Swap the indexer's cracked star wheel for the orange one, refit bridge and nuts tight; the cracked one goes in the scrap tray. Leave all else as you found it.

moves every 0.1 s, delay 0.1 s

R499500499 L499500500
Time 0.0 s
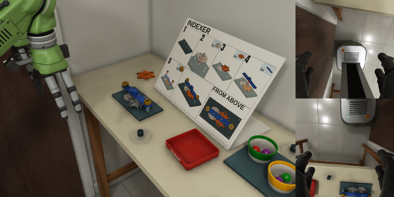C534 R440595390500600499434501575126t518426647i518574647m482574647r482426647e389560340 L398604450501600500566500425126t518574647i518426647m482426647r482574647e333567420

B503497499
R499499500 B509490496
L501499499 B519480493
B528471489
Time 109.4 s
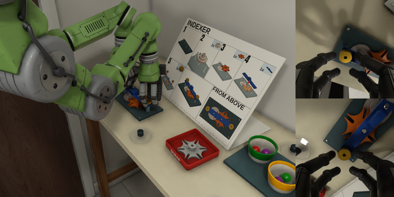C534 R502629436507600500492501600036t518474647i518526647m482522646r482478646e466577367 L476629463497599487598500481036t519527647i518475647m482478646r482522646e415575428

R496499507500439500500m500503501r500497501 L508499500500439500500r500503501
R495499506501439500500m500502501r500498501 L507499501500439500500m500498501
R494499505501440500500 L505499503501439500500m500499500
R493500503500440500500 L504499504501439500500m500499500r500501500
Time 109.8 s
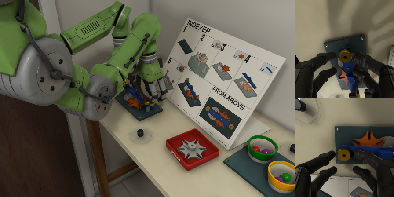C534 R501629439505600505424500565035t518475647i518526647m482525647r482475647e466577366 L480629463507599489584500555036t519526647i518475647m482475647r482525647e412579426

R492499501500439500500 L503499505500439500500
R492499499500440500500 L503499506500440500500
R492499498500440500500 L501499507500440500500
R492499497501439500500 L500499507500439500500
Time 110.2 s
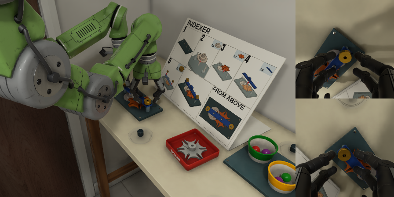C534 R498629440499600507401500483035t518475647i518526647m482525647r482475647e466575367 L481629467512599499510500599036t519526647i518475647m482475647r482525647e410582424

R492500495501439500500 L497499507500439500500
R493500493500440500500 L496499506501440500500
R495499491500440500500 L494500504501440500500
R497499491500439500500 L493500503500439500500
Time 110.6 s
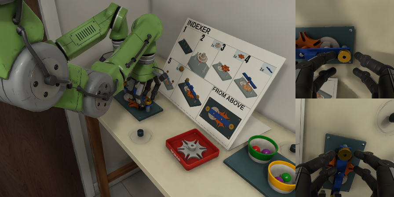C534 R495629439494600504451500413035t518475647i518526647m482525647r482475647e466573367 L480629471509599509430500571036t519526647i518475647m482475647r482525647e410583423

R499499491500439500500 L492499502500439500500
R501499491500439500500 L492499501500439500500
R502499491500440500500 L492500499500440500500
R504499491500440500500 L492500497500440500500
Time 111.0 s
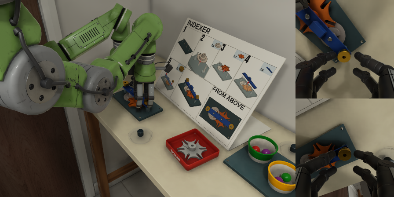C534 R495628435493600498536501407035t518475647i518526647m482525647r482475647e466570367 L476629472499599513401500490035t519526647i518475647m482475647r482525647e413583424

R505499492500439500500 L492500495500440500500
R507499494500440500500 L494499494500440500500
R507500496500440500500 L495499493500439500500
R507500498500443500500 L496499493500443500500
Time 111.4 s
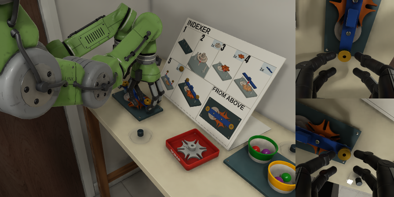C534 R497629432497600493595501469035t518475647i518526647m482525647r482475647e466567367 L473629470489599507445500416035t519526647i518475647m482475647r482525647e416583426

R504500499500464500500 L498499495500465501500
R501499499500486500500 L499499497500487501500
hold
hold
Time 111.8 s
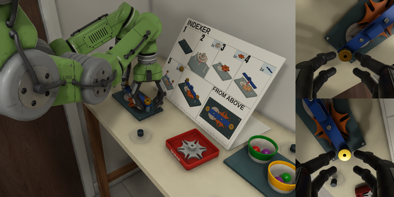C534 R499629432500600492599501513035t518475647i518526647m482525647r482475647e466566367 L472629468487599502485500401035t519526647i518475647m482475647r482525647e417582427

R499500499500501500500t500503500i500497500m500497500r500503500 Lt500497500i500503500m500503500r500497500
R499500499500502500500t500505500i500492500m500495500r500505500 L500500500500502500500t500491500i500505500m500509500r500491500
R499500499500503500500t500505500i500490500m500495500r500505500 L500500500500504500500i500505500m500505500r500493500
R499499499500507500500t500505500i500495500m500495500r500505500 L501499500500507499500i500505500m500505500r500495500
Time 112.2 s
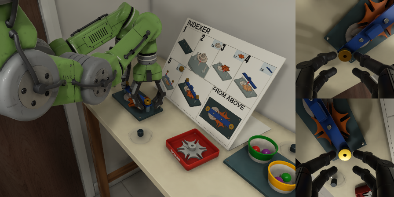C534 R498629432500600492599501511027t518478647i518521647m482522647r482478647e466566367 L472629468487599502483500401027t519521647i518478647m482479647r482521647e417582427

R497499499500519500500t500505500i500501500m500495500r500505500 L501499501500518499500t500500499i500505500m500505500r500496500
R495500499500532500500t500501499i500498499m500499499r500501499 L501499503500532500500t500497499i500501500m500501500r500499500
R493500501500546499500t500506497i500489496m500492497r500508497 L502499504500546500500t500491497i500509497m500508497r500491497
R492499502500556499500t500511495i500481493m500485494r500515494 L504499504500556500500t500485495i500516493m500515493r500484493
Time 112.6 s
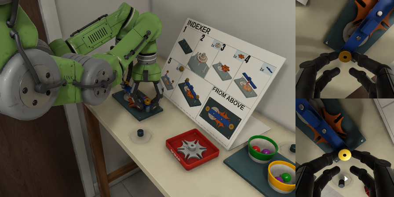C534 R497629432497600492597501476023t518481647i518520647m482518646r482482646e466568367 L473629469489599506451499413023t519520647i518481647m482483647r482517647e416583426

R492499504500560500500t500515494i500477491m500481492r500519492 L505499504501559500500t499483493i500522490m500519491r500480491
R493499505501560500500i500478491 L506499503501560499500t499485494m500513494r500487494
R495499506501561500500t500515494i500478491 L507499501500561500500t500484494i500522491m500510496r500491496
R497499507500561500500 L507499500500560500500r500491496
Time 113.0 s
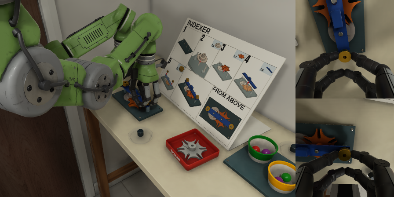C534 R495629435493600497545500411020t518482646i518518646m482506642r482494642e466571367 L476629472497599513402500481020t518517646i518482646m482494642r482505642e413583424

R499499507500561500500 L506499499500560500500t500484494
R501499507500560500500 L506498497500560500500
R503499507500560500500 L506499495500561500500
R504499506500561500500 L505499494500561500500
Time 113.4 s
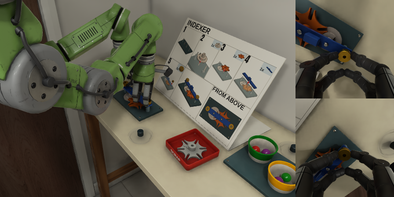C534 R495629438493600503459500409020t518482646i518518646m482506642r482494642e466574367 L480629471508599510423500564020t519517647i518481647m482494642r482506642e410583424

R506499504500561499500 L503499493500561499500t500485494i500521491m500508496r500491496
R507499502500561499500 L501499492500561499500
R508499501500561500500 L499499491500561500500t500487495i500521492m500507497r500493497
R508499499500561500500 L498499491500560500500i500520492
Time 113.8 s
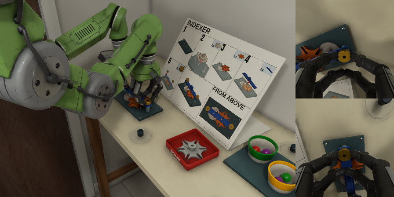C534 R498629440499600507403500474020t518482646i518518646m482506642r482494642e466576366 L482629468513599500502500600020t519516646i518481647m482494642r482506642e410582425

R508499497500561500500 L496499491500561500500m500506497
R507499496500561499500 L494499492501561500500t500488495
R506498494500561499500 L493500493501560500500
R505498493500561500500 L492500495500560500500i500519492r500494497
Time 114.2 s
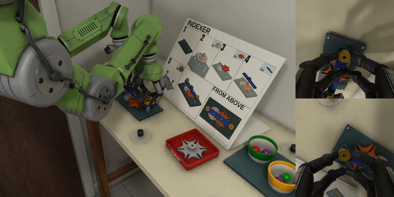C534 R501629439506600505427501568020t518482646i518518646m482506642r482494642e465577366 L480629463507599489585499553020t519517647i518481646m482494642r482506643e412579426

R503499492500560500500 L492499497500561501500
R502499491500560500500 L491499499500561501500t500486495i500520492m500507497r500493497
R500499490500561500500 L491499500500561500500t500485494i500522491m500508496r500491496
R498499490500561500500 L491499502500561500500
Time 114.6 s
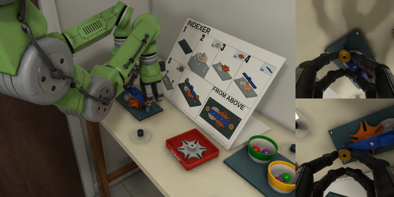C534 R502629436508600499506500600020t518482646i518518646m482506642r482494642e465577367 L476629463496599487595500468020t519517647i518482646m482494642r482506642e415574428

R496499491500561500500 L492499504501561500500
R494499492500560500500 L493499505501561500500i500520491r500492496
R493499493500560500500 L494500506500560500500
R492499494500557501500 L496499507500557500500
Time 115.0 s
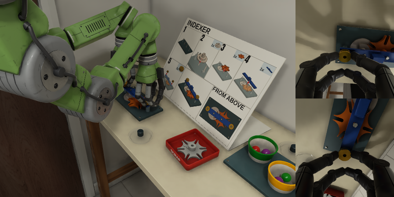C534 R501629433505600494574500567020t518482646i518518646m482506642r482494642e466578367 L473629465489599494545500411020t519517647i518482646m482494642r482505642e416570427

R495499496500536501500 L497499505500536500500t499486495i500520492m500507497r500493497
R497499498500513500500t501514495i499477491m500492497r500508497 L498499502501514501500
hold
R499499499500500500500
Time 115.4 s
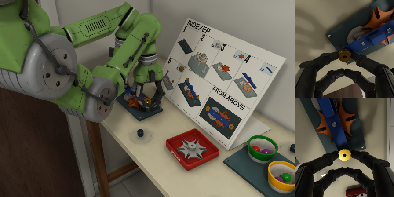C534 R499629432502600493595500530020t519483646i518518646m482506642r482494642e466578367 L472629467487599499502499400020t519518647i518482646m482494643r482506643e416568427

L499499499500500500500t500486495i500518493m500506498r500494498
hold
hold
hold
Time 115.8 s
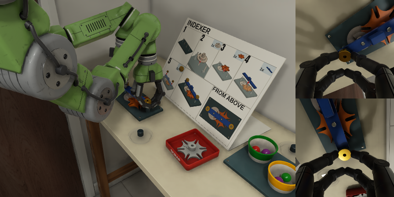C534 R499629432502600493595500530020t519482646i518518647m482506642r482494642e466578367 L472629467487599499502499400020t519518647i518482646m482494643r482506643e416568427

L499499499500500500500
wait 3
Ri500478491 Lt499487495i500517493m500506497r500494497
R499498499500498500500t500507497i500489496m500496498r500504498 L499499499501497500500t500494498i500509497m500503499r500497499
R500498500500493500500t500499500i500500501m500500501r500500501 L499499499501492500500t500501500i500500501m500499500r500501500
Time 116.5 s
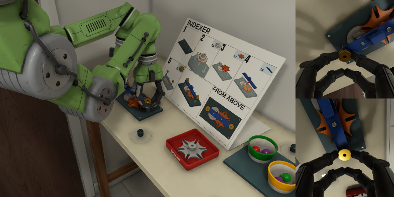C534 R499629432502600493595501532020t519482646i518519647m482506642r482494642e466578367 L472629467487599499504499400021t519518647i518482647m482493643r482506643e416568427

R502498501500480500500i500501500m500501500r500499500 L500500497501479500500i500499500
R503499502500466500500t500498500i500501500m500502500r500498500 L500500495501465500500t500501500i500498500m500498500r500502500
R505500503500453500500t500498500i500502499m500502499r500498499 L502500494500452500500t500501500i500498499m500498500r500502500
R505500505500444500500t500497500i500502499m500503500r500497500 L504500494500444500500t500503500i500497500m500497500r500503500
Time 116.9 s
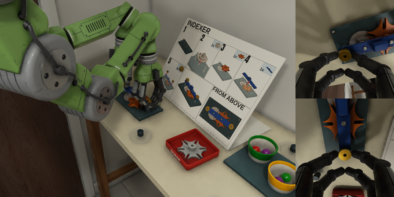C534 R501629433505600494572501570025t519480646i518521647m482508643r482492643e466577367 L473629465488599493548500412025t519520647i518480647m482491643r482508643e416570427

R504499507500441500500t500494500i500506499m500512502r500488502 L505500494500441500500t500508499i500493500m500487502r500513502
R502499508500440500500t500496500i500505500m500514503r500486503 L506500495501440500500t500508499i500495500m500486502r500515502
R500499508500440500500i500503500m500513503r500487503 L507500496500440500500t500507499i500497500m500488502r500513502
R498499507500440500500m500508502r500492502 L507499498500440500500t500499500m500493502
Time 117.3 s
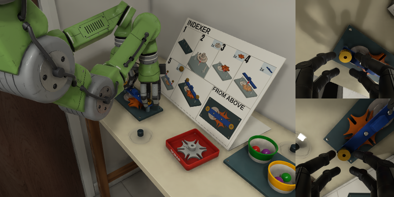C534 R502629437507600499493501600035t519475646i518526646m482521645r482479645e466577367 L476629463497599487598500480039t519529646i518474647m482479645r482521645e415575428

R497499506501440500500 L507499500500440500500r500504501
R495499505501440500500m500502501r500498501 L507499501500440500500
R494499505500441500500 L506499503500440500500m500499500
R493500503500440500500 L505500504500440500500
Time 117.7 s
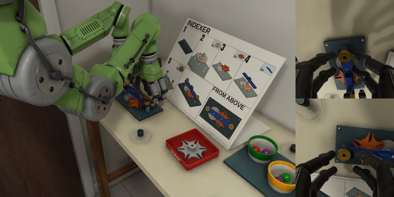C534 R501629439505600505419501558035t519475646i518526646m482525647r482475647e466576367 L480629464508599490578500562036t519526647i518474647m482475647r482525646e412579427

R492499502500440500500 L504500505501440500500
R491499499500440500500 L503499506501440500500
R491499498500440500500 L501499507500440500500
R492499496500441500500 L499499507500440500500
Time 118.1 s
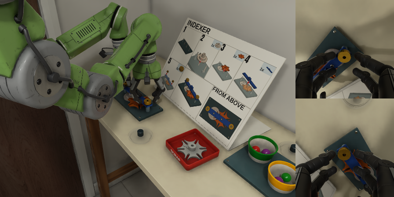C534 R497629440499600507403501475035t519475646i518526646m482525647r482475647e466575367 L482629468513599500502500600036t519526647i518474647m482475647r482525646e410582424

R492499494500441500500 L497499506500440500500
R493499493500440501500 L496499506500440500500
R495500492500440501500 L495499505500440500500
R497500492501440500500 L494500504500440500500
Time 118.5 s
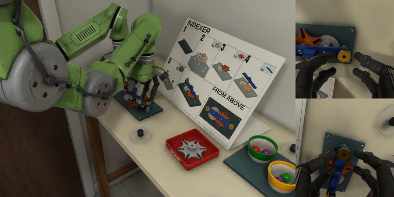C534 R495629438493600503457500410035t519475646i518526646m482525647r482475647e466573367 L480629471508599509424500565036t519526647i518474647m482475647r482525646e411583424

R499500491500440500500 L493499502501440500500
R500499491500444500500 L493499500500444500500
R500499494500464500500 L496499500500465500500
L498499499500487500500
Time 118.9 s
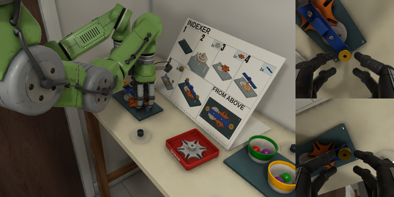C534 R494629435493600498529500404035t519475646i518526646m482525647r482475647e466571367 L477629472500599513400500498036t519526647i518474647m482475647r482525646e413583424

R499499499500498500500
hold
hold
R500500499500501500500t499503500i500498500m500497500r500503500 L499500499t500497500i500503500m500503500r500498500
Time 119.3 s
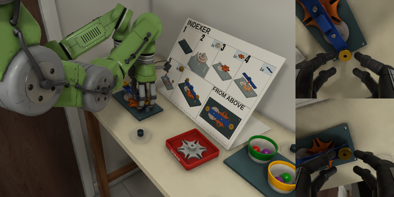C534 R494629435493600498531500405035t519475646i518526646m482525647r482475647e466571367 L477629472499599513400500496036t519526647i518474647m482475647r482525646e413583424

R500500499500502500500t499508500i500492500m500491500r500509500 L499500499500501500500t500492500i500509500m500508500r500492500
R500499499500503500500t500512500i500488500m500488500r500512500 L500500499500503500500t500488500i500512500m500512500r500489500
R499499499500507500500t500502500i500498500m500498500r500502500 L501500499500507500500t500497499i500504499m500504499r500496499
R499500501500519500500t500505498i500493497m500492497r500507497 L502500499500519500500t500491496i500514494m500513495r500487495
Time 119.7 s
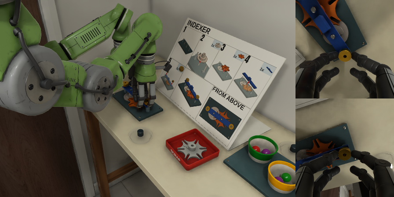C534 R494629436492600498526500403022t518481647i518520647m482516647r482484647e466571367 L477629472500599513400500501022t519519647i518481647m482484647r482517646e412583424

R499500503500531500500t500513494i500481492m500483492r500517492 L503500499500531500500t500483492i500524488m500521489r500479490
R500499505500537500500t500521490i500471486m500473486r500527486 L504499498500538500500t500479491i500530485m500526487r500474487
R500499505500537500500 L503500495500538500500m500517491r500483491
R499499496500487500500t500522491i500470486m500483491r500518491 L497499497500487500500
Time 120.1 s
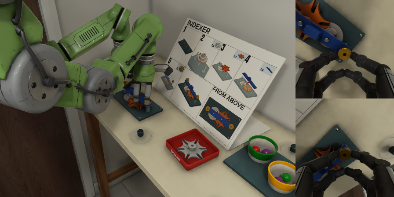C534 R494629438492600501477499403019t518483645i518519646m482505641r482495641e466573367 L480629473507599512412500548019t519515645i518481646m482495641r482506641e411583424

Rt500520491 Lt500480491i500533484m500517492r500483492
Li500529486
Rr500517491
hold
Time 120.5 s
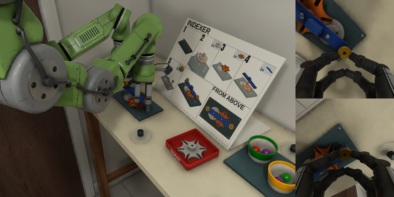C534 R494629437492600499502500400019t518484646i518518646m482506642r482495642e466572367 L478629474503599513403500524015t518514645i518484646m482495642r482506642e412583424

R500498498501502500500 L499499493499503500500
R500498499501508500500 L499500491499508500500
R500498500501516499500 L499500490499515501500
R501498501500524499500 L500500489499524501500
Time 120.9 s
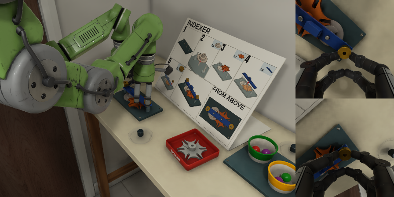C534 R494629437492600501490500401019t518483646i518519646m482506642r482495642e466573366 L479629474505599513406500535016t518514645i518483646m482495642r482506642e411583424

R501498502500530500500 L501500489499531501500i500531484
R499498497500500500500 L499498497500500500500
hold
hold
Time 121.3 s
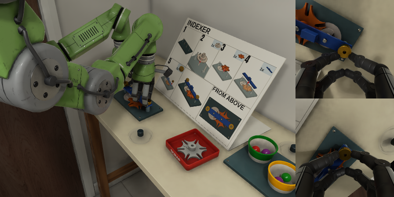C534 R494629438492600501480500402019t518483646i518518646m482506642r482495642e466573366 L480629474506599514410500544013t518513645i518485646m482495642r482506642e411583424

hold
hold
R499499498501501500500
R500499499501505500500
R501498500500512499500
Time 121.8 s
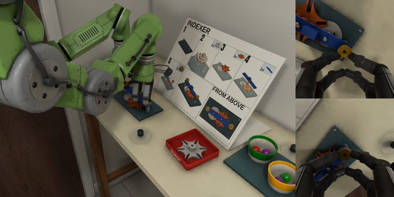C534 R494629438492600502477500403019t518483646i518518646m482506642r482495642e466573366 L480629474506599514410500544013t518513645i518485646m482495642r482506642e411583424

R502499501500521499500
R502499502500529500500
R502498502501532500500
R502499502501533500500
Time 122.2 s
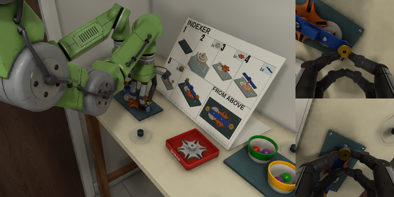C534 R495629439494600504443500418019t518483646i518518646m482506642r482495642e466574366 L480629474506599514410500544013t518513645i518485646m482495642r482506642e411583424

R503499501500533500500
R503499501500533500500 Li500528485
R503499500500533499500
R504498500500533499500
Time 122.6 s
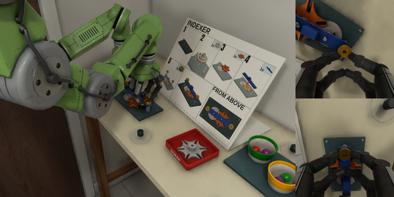C534 R497629440497600507411500454019t518483646i518518646m482506642r482495642e466575366 L480629474506599514410500544013t518513645i518485646m482495642r482506642e411583424

R504499499500533500500
R504498499501533500500
R504498498501533500500
R504498498500533500500
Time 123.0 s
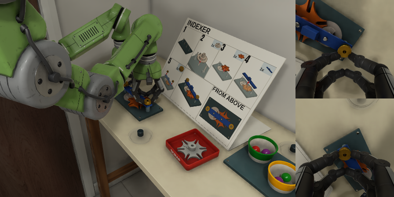C534 R499629441500600508400500501019t518483646i518518646m482506642r482495642e466576366 L480629474506599514410500544013t518513645i518485646m482495642r482506642e411583424

R504499497500533500500
R503499497500531500500
R502499497500519500500
R500499498500507500500
